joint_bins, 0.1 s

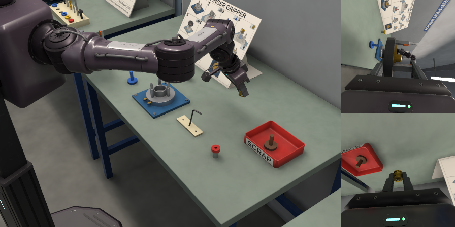R joints 103 74 -114 89 -60 -14 -47, 551 -501 141, 37 -21 -91, 49 87 0, 24. L joints 73 79 -123 103 31 48 -21, 451 202 171, 35 -94 -2, 1 -2 100, 68. Torso joints 823. Base. Camera -474 -1027 963, 60 50 -63, 61 -79 -4

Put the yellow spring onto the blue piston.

128 128 128 128 128 128 128 1 128 128 128 128 128 128 128 65 128 128 128 128
